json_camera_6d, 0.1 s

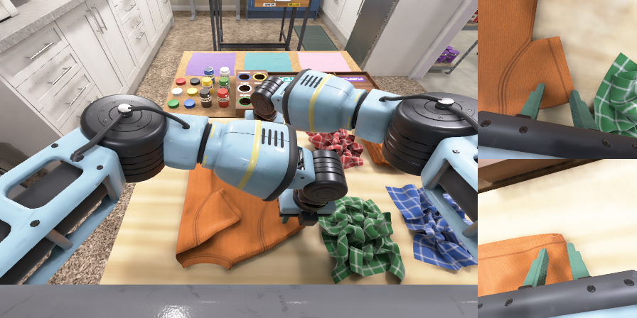R 74 -79 673, 0 38 93, 100 0 0, 32. L 145 155 500, 0 60 80, 100 0 0, 42. Base. Head 0 53. Camera 1272, 0 -61 -80
{"right": {"position": [0.074, -0.079, 0.673], "rotation": [-0.005, -0.925, 0.380, 1.000, -0.004, 0.002], "gripper": 0.032}, "left": {"position": [0.145, 0.155, 0.500], "rotation": [-0.001, -0.797, 0.605, 1.000, -0.001, 0.001], "gripper": 0.042}, "base": [0.000, 0.000, 0.000], "head": [0.000, 0.921]}

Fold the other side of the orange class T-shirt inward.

{"right": {"position": [0.074, -0.074, 0.680], "rotation": [-0.004, -0.926, 0.379, 1.000, -0.004, 0.002], "gripper": 0.032}, "left": {"position": [0.145, 0.160, 0.506], "rotation": [-0.001, -0.796, 0.605, 1.000, -0.001, 0.001], "gripper": 0.042}, "base": [0.000, 0.000, 0.000], "head": [0.000, 0.921]}
